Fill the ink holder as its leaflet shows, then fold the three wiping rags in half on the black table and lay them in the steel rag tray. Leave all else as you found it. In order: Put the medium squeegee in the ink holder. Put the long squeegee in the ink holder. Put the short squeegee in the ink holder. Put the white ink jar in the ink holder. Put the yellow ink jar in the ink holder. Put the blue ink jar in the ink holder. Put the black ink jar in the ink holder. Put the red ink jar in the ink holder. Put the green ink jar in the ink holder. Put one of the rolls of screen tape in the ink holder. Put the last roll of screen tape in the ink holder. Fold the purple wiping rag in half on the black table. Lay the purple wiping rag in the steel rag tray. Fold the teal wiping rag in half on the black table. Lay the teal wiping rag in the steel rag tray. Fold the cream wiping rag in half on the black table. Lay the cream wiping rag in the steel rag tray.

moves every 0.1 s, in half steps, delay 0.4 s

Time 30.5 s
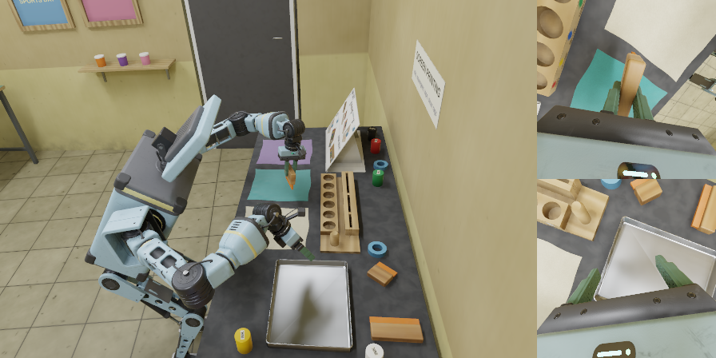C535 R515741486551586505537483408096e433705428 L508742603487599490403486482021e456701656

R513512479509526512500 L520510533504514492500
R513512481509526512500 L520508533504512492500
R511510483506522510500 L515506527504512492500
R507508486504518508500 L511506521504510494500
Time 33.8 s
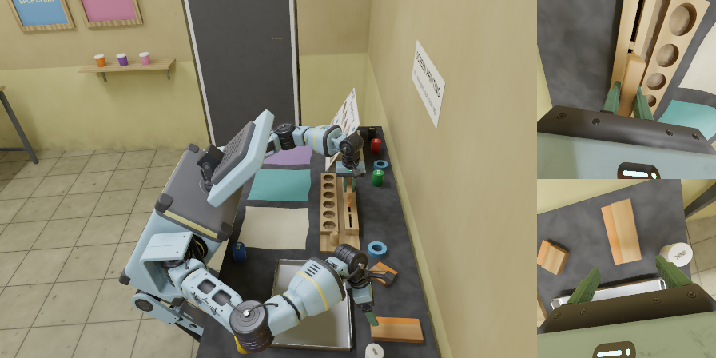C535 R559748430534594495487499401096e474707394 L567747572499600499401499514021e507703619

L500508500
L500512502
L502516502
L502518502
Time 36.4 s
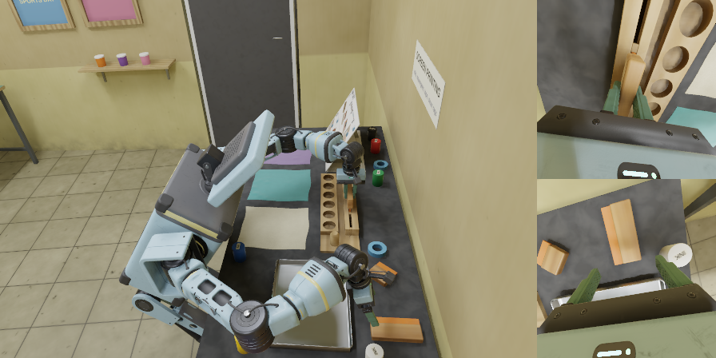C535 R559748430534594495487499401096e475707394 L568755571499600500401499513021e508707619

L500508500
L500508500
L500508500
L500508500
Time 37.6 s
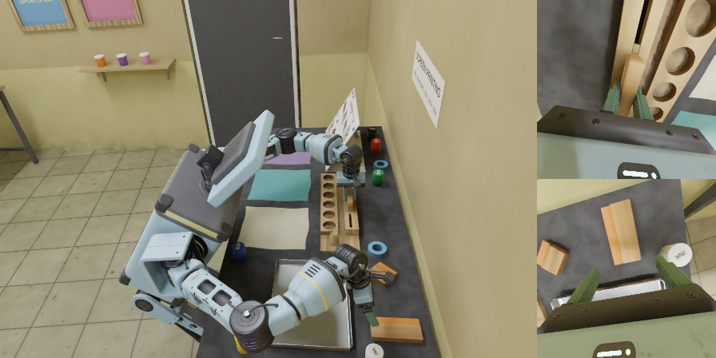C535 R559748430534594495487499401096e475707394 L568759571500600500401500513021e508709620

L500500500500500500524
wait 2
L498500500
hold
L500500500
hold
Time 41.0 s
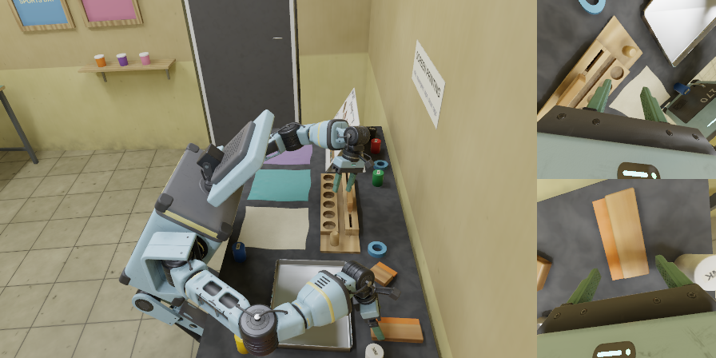C535 R565766430534594495487499401096e478715397 L554723542473594477414466462052e512694603

R502514498 L481466450494474515500
R502512500 L481466450492476515504
R502512500 L482468454492476515500
R502510502 L485474464494478513497
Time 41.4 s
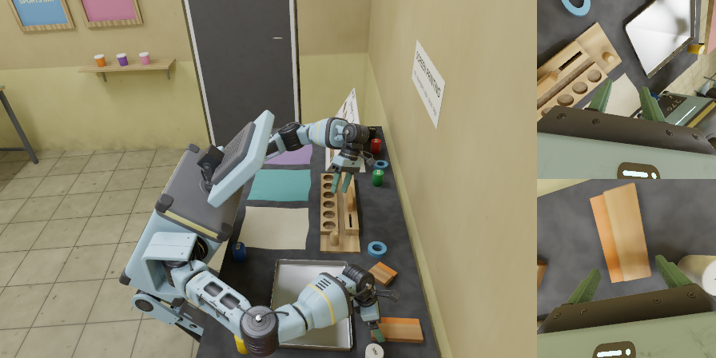C535 R566769430534594495487499401096e478717398 L549716531468589466428454448049e513693599

R500508500 L488480471495484511500
R500506500 L491486479497490506500
R502504500 L494490485499492504500
L497494492498496502500
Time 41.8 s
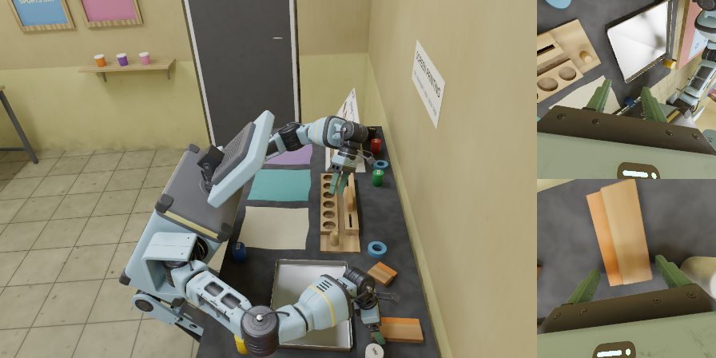C535 R566772430534594495487499401096e479717398 L544708519466582454447443437053e513691596

R500500500
hold
hold
R500500500500498500460
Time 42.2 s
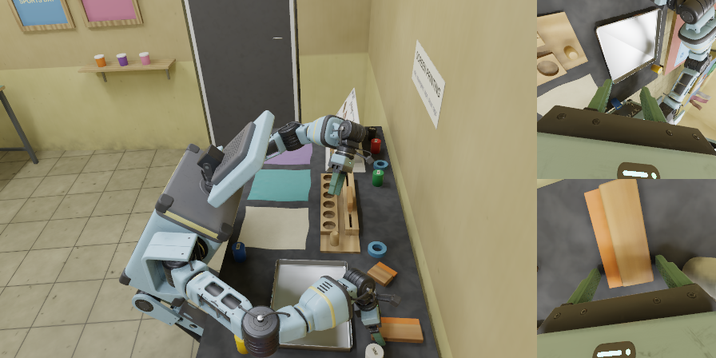C535 R566773430534594495487499401096e479718398 L542704514466579449457439434050e513690595

R500500500500498500460
R500500500500500500460
R500500500502500500460
R500500500502500500490
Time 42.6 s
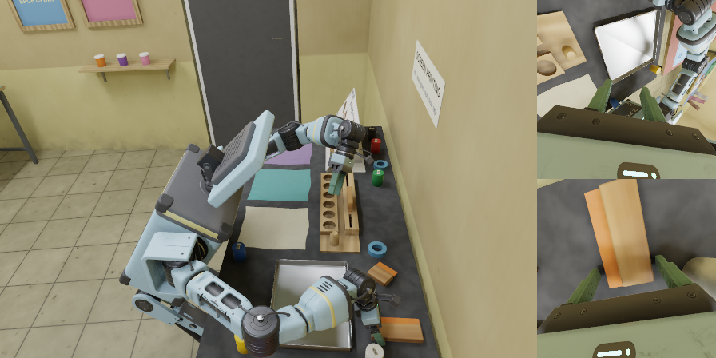C535 R566773430534594495487499401096e479718398 L542704514466579448457438434050e513690595

R500500500500500500490
R500500500500500500490
hold
hold
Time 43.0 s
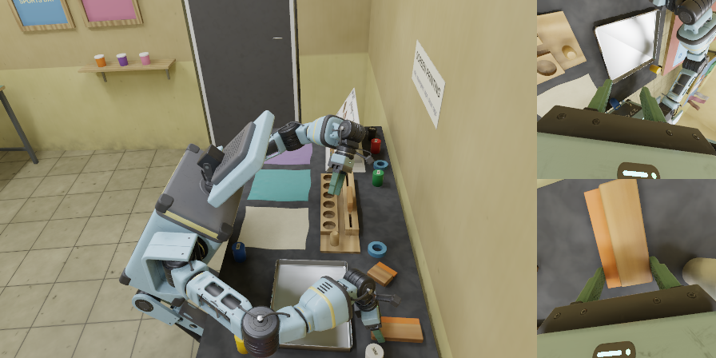C535 R566773430534594496487500401075e479718398 L542704514466579448457438434050e513690595

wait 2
R498494500
R496488501
R494476501
R492464501
R490452501
R488448502
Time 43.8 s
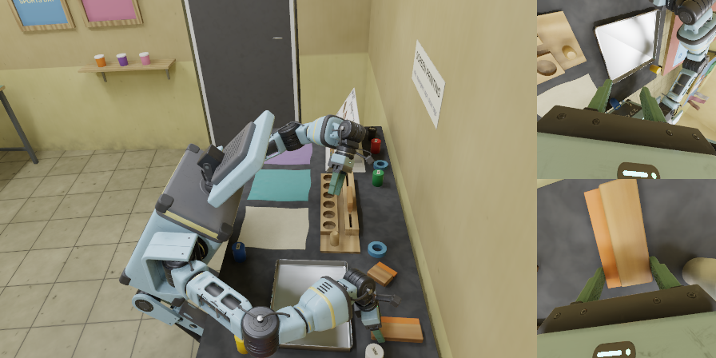C535 R566773430534594496487500401075e479718398 L542704514466579448457438434050e513690595

R488444502
R488444504498498498500e493472495
R489450508497492496500e491474493
R491462511497486494500e487482490
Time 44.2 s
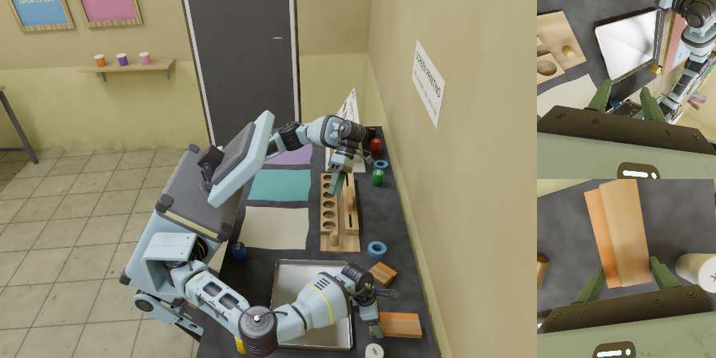C535 R564766430534594496487500401075e477715397 L542704514466579448457438434050e513690595

R494472517497482490500
R495478523496478488500
R493482525496474488500
R495486525496472486500
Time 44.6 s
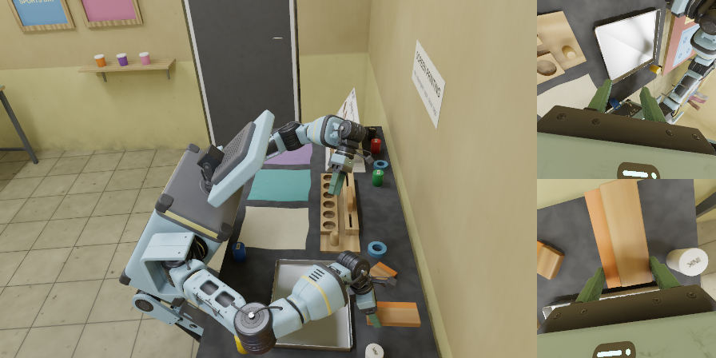C535 R562754431535593496490499401075e476710395 L542704514466579448457438434050e513690595

R496488527496472486500
R495490525496472486500
R495490525494472487500
R495490525494472487500
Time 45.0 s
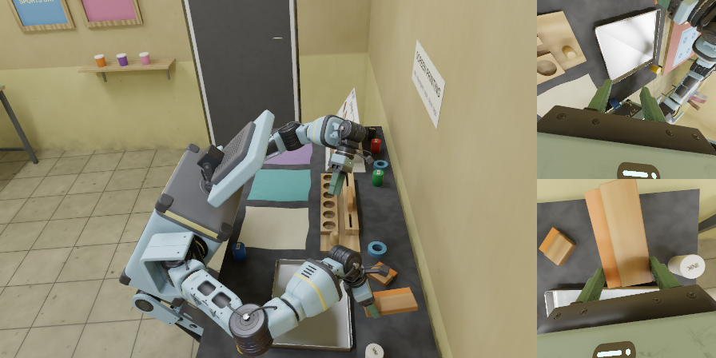C535 R560749436543590500507497400075e473709393 L542704514466579448457438434050e513690595

R495488525496472486500
R495488525496472486500
R495488525496472486500e491498493
R496486527496472484500e489496491
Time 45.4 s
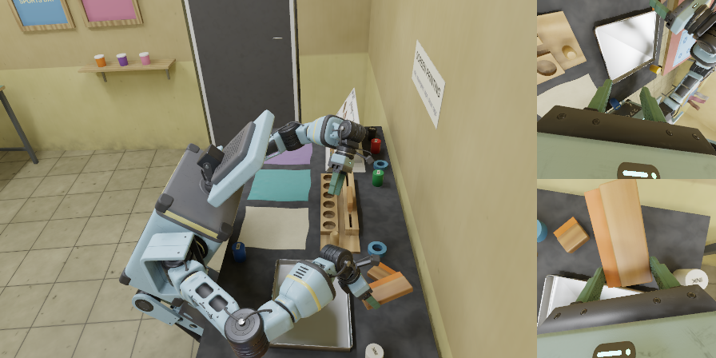C535 R559747442551586507528491404075e471710391 L542704514466579448457438434050e513690595

R494486527496472484500
R494488527496472486500
R494488527496470486500
R493490525494472487500
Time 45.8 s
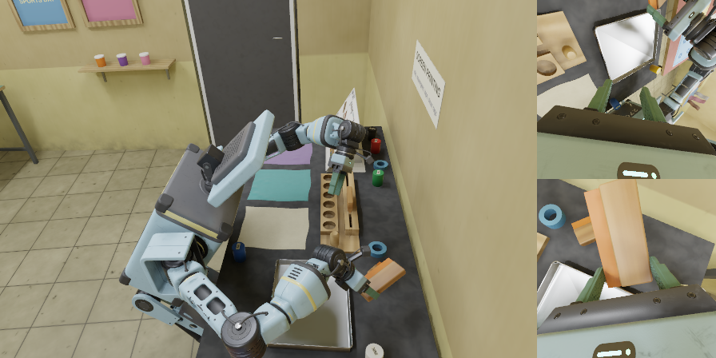C535 R558744447557581516546484413075e469710389 L542704514466579448457438434050e513690595

R494488527494472487500
R492486529496472486500
R492488529496472486500
R492490527496472486500
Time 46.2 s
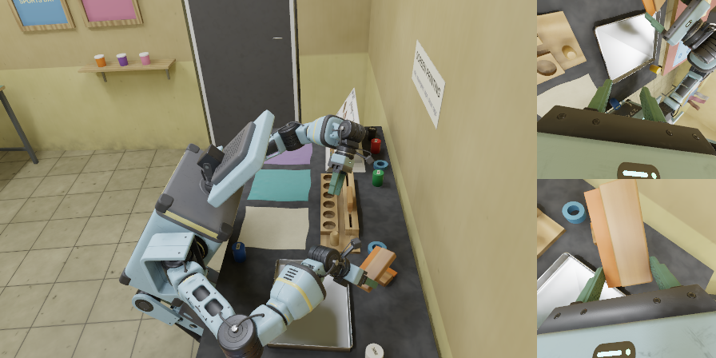C535 R557742453561575526562475426075e467711388 L542704514466579448457438434050e513690595

R494490527496472486500
R492490527496472486500
R492490527496472486500
R492490527496472486500e500498500
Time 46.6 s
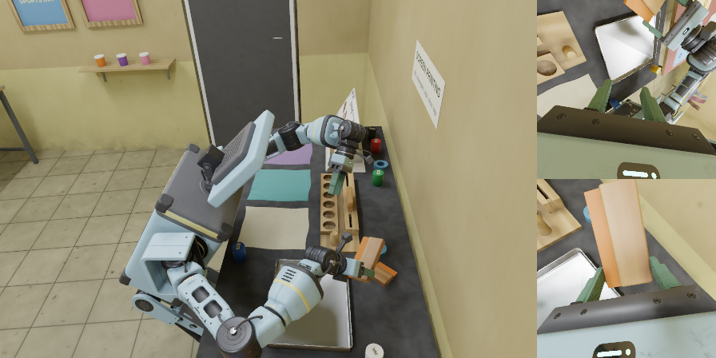C535 R556739459562571535573467440075e466712387 L542704514466579448457438434050e513690595

R492490527496470486500
R489488526496470486500
R489488526496472486500
R492488527496472486500
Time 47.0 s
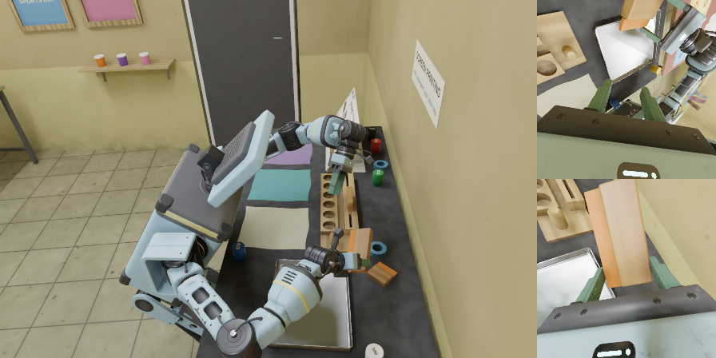C535 R554737466559565547580456460075e466713387 L542704514466579448457438434050e513690595

R492488527496472486500
R491490525496472486500
R491488525496472486500
R489488526496472486500
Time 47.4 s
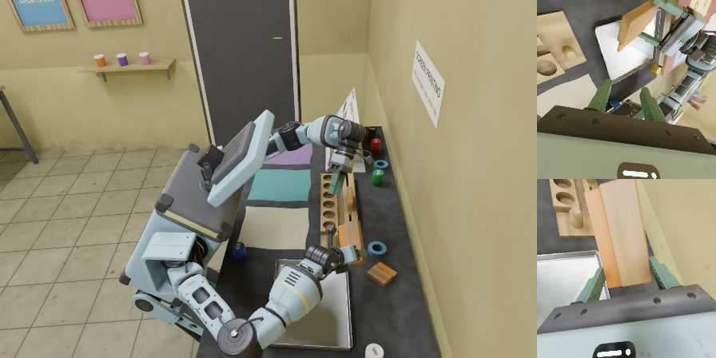C535 R552735472554561558582446481075e467714387 L542704514466579448457438434050e513690595

R489490526496472486500
R489492526494472487500e516500514
R489490526496472486500
R489488526496472486500
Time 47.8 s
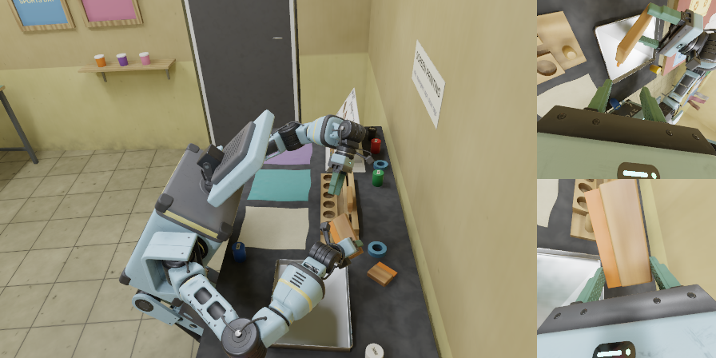C535 R550732478546558567578437501075e469716389 L542704514466579448457438434050e513690595

R489492526496472488500
R489490526496472486500
R489490526496472486500
R487488526494472487500
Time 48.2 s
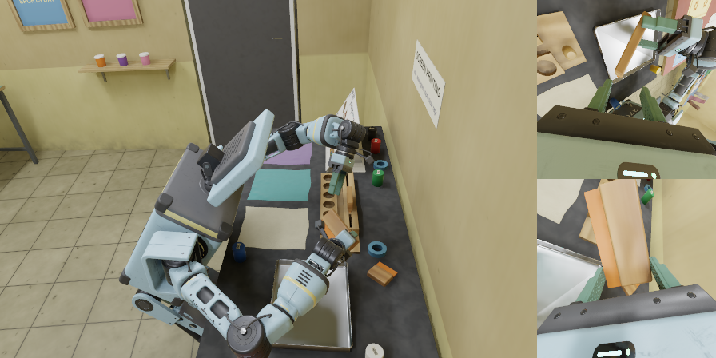C535 R547730483537557574569430520075e472717391 L542704514466579448457438434050e513690596

R487490526494472489500
R489492524496474488500e521496521
R492494517499478490500
R494494515499484492500
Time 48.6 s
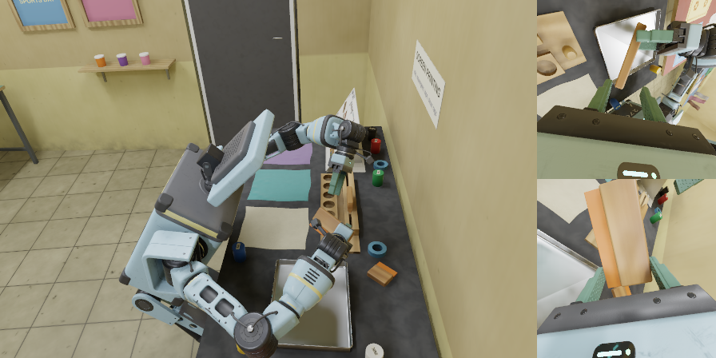C535 R545728489526556579555424536075e476719395 L542704514466579448457438434050e513690596

R497496510497488494500
R497498506497492496500
hold
hold
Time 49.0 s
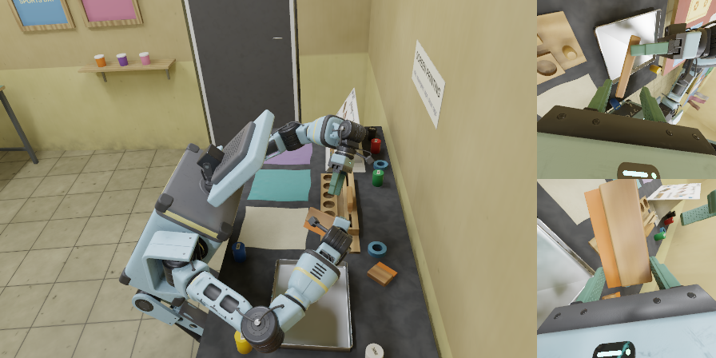C535 R542726494515557581539422548075e480719400 L542704514466579448457438434050e513690596

hold
L498504498
L497508494
L497512490
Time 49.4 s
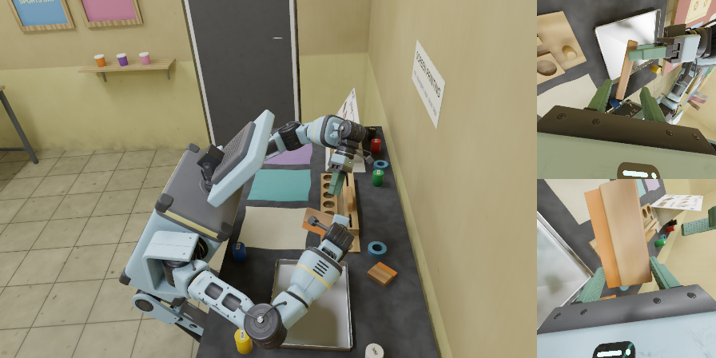C535 R542726496512558580534421552075e482718401 L542704514466579448457438434050e513690595

L496518486
L496526482500500498500
L493530479
L491532477
L493532475
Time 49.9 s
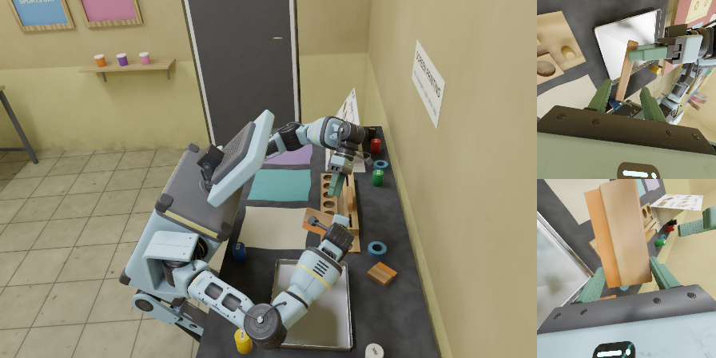C535 R542726496512558580534421552075e482718401 L542705513466579448457438434050e513691595

L493530477
L491528479498500500503
L490528483
L492526483500500500494
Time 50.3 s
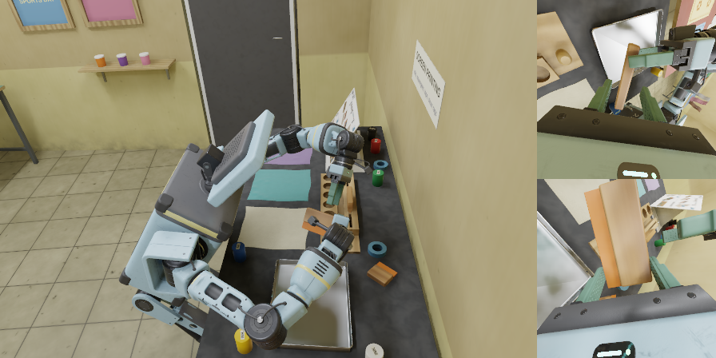C535 R542726495512558580534421552075e482718401 L540712508467579448457438434050e514694595

L492522485
L490520485
L490518489
L493514491
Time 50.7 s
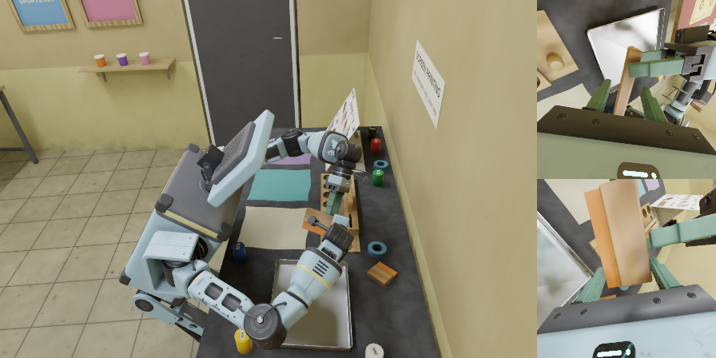C535 R542726495512558580534421552075e482718401 L538719504466578448457438435053e515697594

L495508495
L497506496
hold
hold
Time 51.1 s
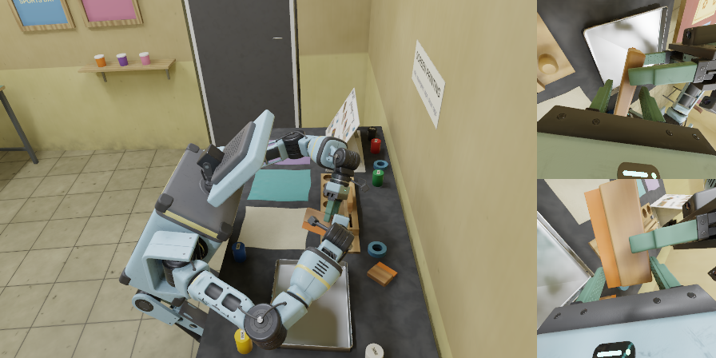C535 R542726495512558580534421552075e482718401 L536723501466579448457438434047e516699593

hold
L498500500500500500460
L498500500500500500460
L500500500500500500460
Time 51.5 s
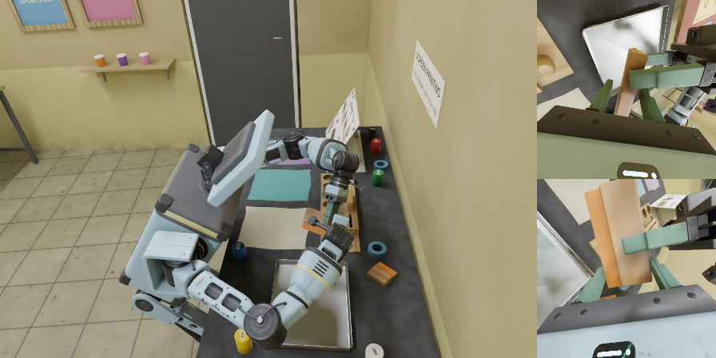C535 R542726495512558580534421552075e482718401 L536725500466579448457438434047e516700593

L500500500500500500471
L500500500
hold
hold
hold
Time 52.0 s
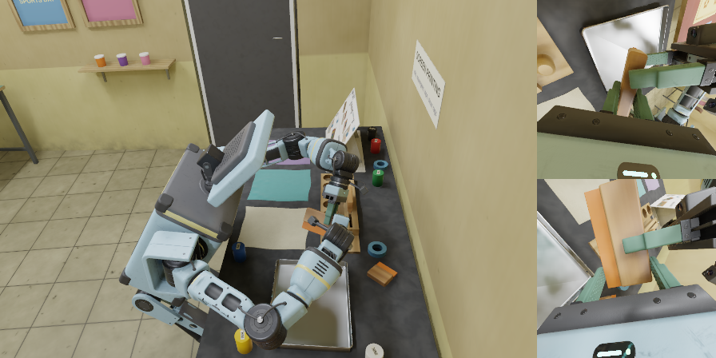C535 R542726495512558581534421552075e482718401 L535725500466578448457438435022e516700593

R500500502500498500521
hold
hold
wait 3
R499498496
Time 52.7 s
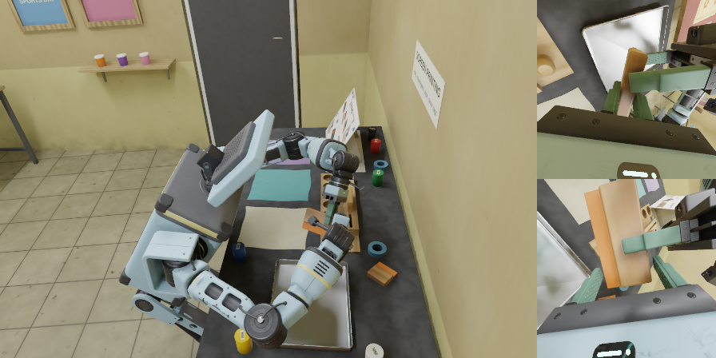C535 R542726496511558581533421552095e482719402 L535725500466579448457438434022e516700593

R499492490
R498486482
R495482476
R494478469
R493474463
R495474462500504502500
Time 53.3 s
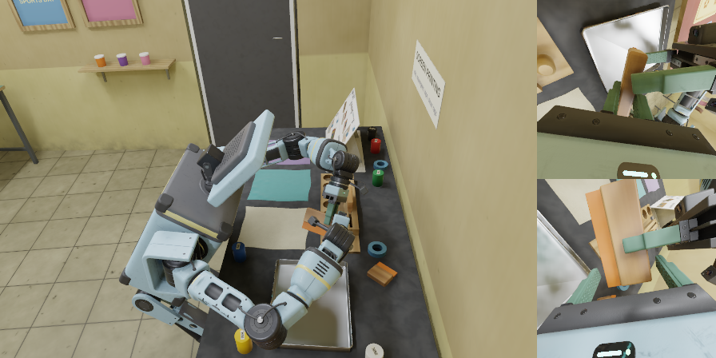C535 R542726495511558581533421552096e482718401 L535725500466579448457438434022e516700593

R500478468501508504500e483482482
R502486473501512508500 Le498496502
R505494479500516512500
R508502487500522516500
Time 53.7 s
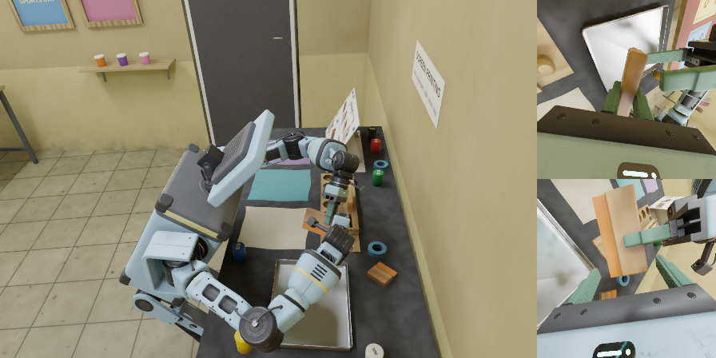C535 R541720488511558581533421552096e479717398 L535725500466579448457438434022e516700593

R509508495500526518500 L501502504500502500500
R512508498500528518500 L504500514500504498500
R512510498500530518500 L505500524501508496500
R512512498501530520500 L507500535503512494500
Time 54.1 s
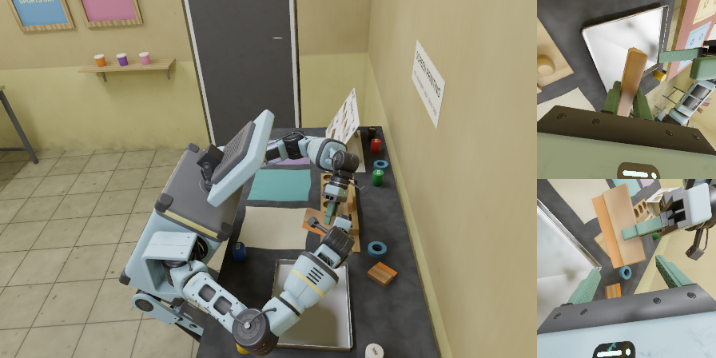C535 R541717482515558580543423548096e476714395 L535725499467579448457438434022e516699593

R514512498503530520500 L510500545505516489500
R514512498501530520500 L514500559506520487500
R512512498501530520500 L517502568506522487500
R510512499500528518500 L520502574506524487500
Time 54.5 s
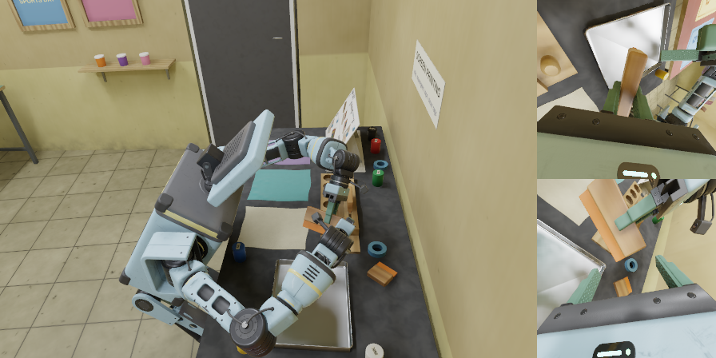C535 R543719481522560576560430538096e474712394 L536725501466579449454439435022e516699594

R512512496500528518500e503482504 L520502574508524487500
R512512496501530520500e501480504 L518502572508524487500e489488526
R510510497501530520500e505482507 L516504571506524485500
R510510499501530520500e505484505 L516504571506524485500
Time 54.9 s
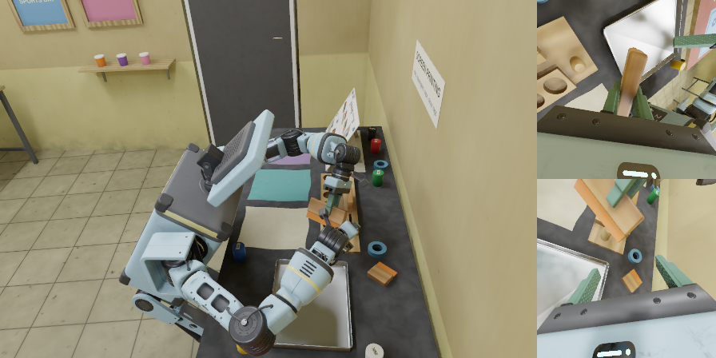C535 R546721481530564571577440521096e474710394 L539725513467584457441446440022e514699599

R510512499501530520500e505484505 L518506572506524487500
R510514497501530520500 L520504572508522487500
R510510497500530518500 L520498572508522485500
R509514495501530520500 L520504570508524487500
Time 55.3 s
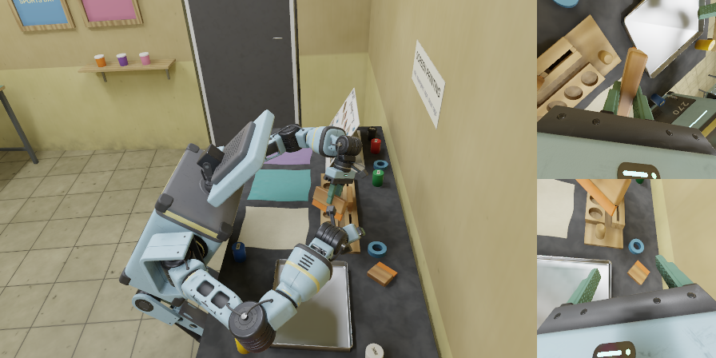C535 R549724480535568564588452502096e475706394 L543726529469589467426455450022e512697606

R509512495501528520500 L519502568506524487500
R510514497501528520500 L520502570506524487500e482482529
R510512497500530518500 L520502572508524485500e478478531
R508512497500530518500 L520502570508524485500e480494531
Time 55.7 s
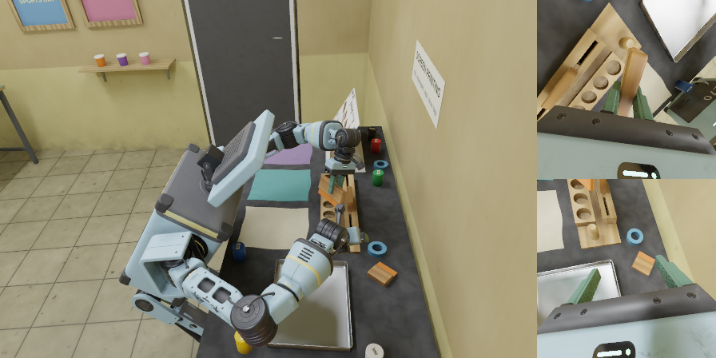C535 R551727479539574555592468478096e476703396 L547727547475594478412468464022e510697612

R508512499503530520500 L520504570506524487500e484500528
R510514499501530520500 L520502570506524487500
R510512499500530518500 L520500570506522485500
R510512501502530514500e511482519 L519502568506522485500
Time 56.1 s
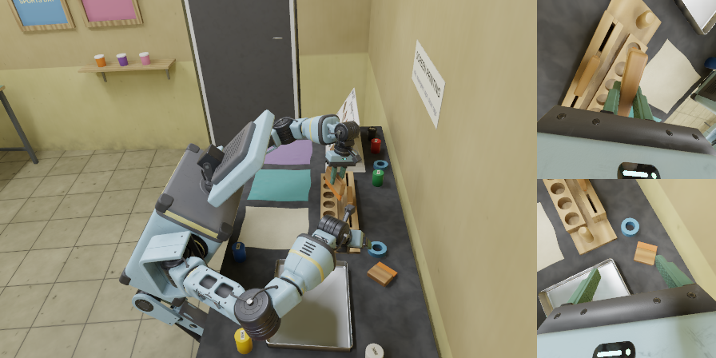C535 R553730478539580547589482457096e478701399 L552728562482597487404480480022e506695619

R510512501502532512500e508486515 L521502566506520487500
R510510503501534508500e508488515 L522506562507518489500
R513512504501534506500 L524508557505514491500
R513512506499534504500 L527512549503508496500
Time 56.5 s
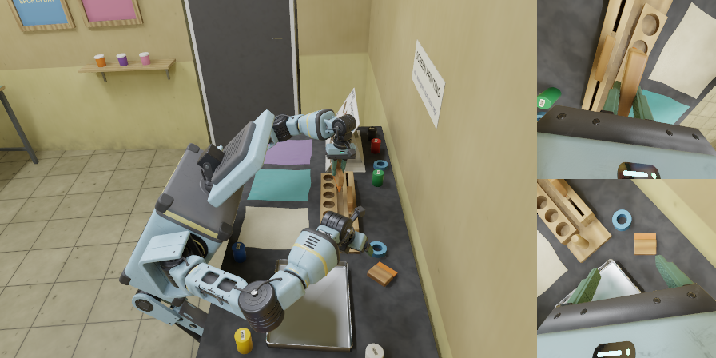C535 R555733478536585539578495438096e481699403 L556728578491599494400491498022e502695626

R513510506498534502500 L530514542502504498500
R511512507500534502500 L529516538
R511512507500536502500 L527516537
R511512507500536502500 L523518533
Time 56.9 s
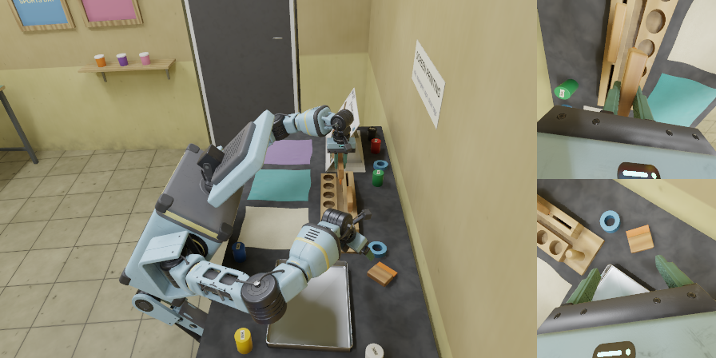C535 R558736479539587530560501420096e483696407 L561730592499600499401499511022e498697631

R513512506500536502500e512484529 L520522530
R511512507500536502500e514486532 L515524522
R511512507498536500500e514492532 L512526513
R511514505498534502500e514496532 L507530507
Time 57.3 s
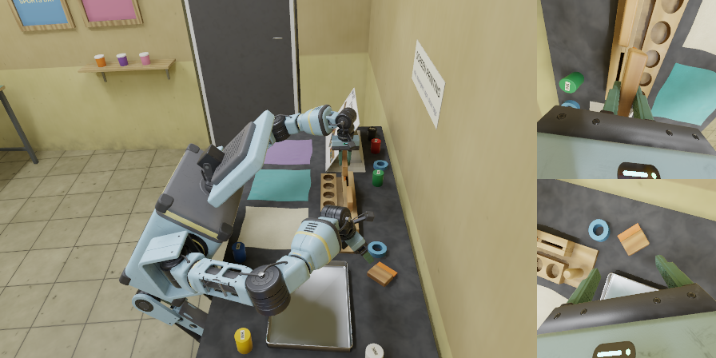C535 R561738480544588519536502407096e486694412 L568733601499600499401499513022e499699630

R511512507500534502500e515496534 L504532501
R509512507500536502500e515494538 L504534499
R509512507500536502500 L502534500
R511510507500536502500 L502532500
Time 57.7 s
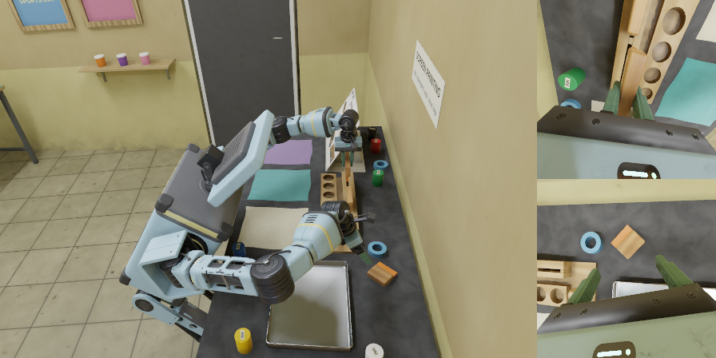C535 R563741481546588506509502400096e489691418 L571739606500600499401500513022e500701630

R509512505500534502500 L502530500
R509512507498534502500 L502522500
R509512507498536502500 L500516500
R509512507500536502500 L500510500
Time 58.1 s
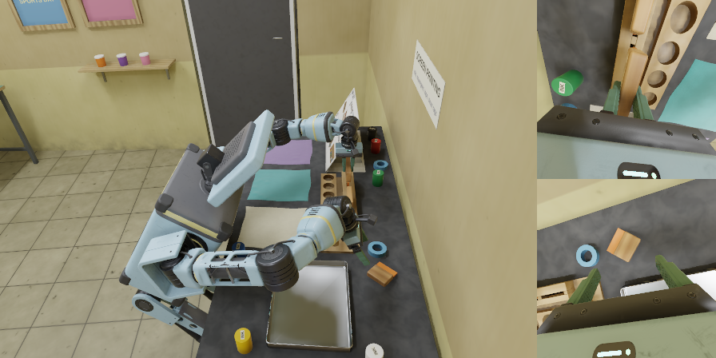C535 R566743483545589493482502402096e492691426 L572746606500600500401500513022e500704631

R509512505500534502500 L498504500
R507512505500534502500
R505510507500532500500e508502545
R505508507500528500500
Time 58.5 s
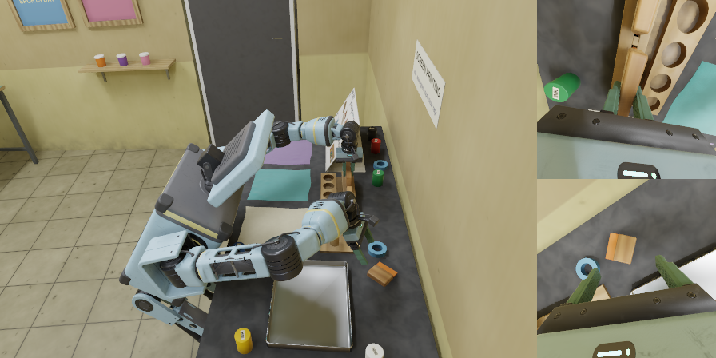C535 R568746484539590481456501410096e496692436 L572752606500600500401500513022e500706631

R504506503498522500500
R502506502500516502500
R502504502500510502500
R502500502500504500500
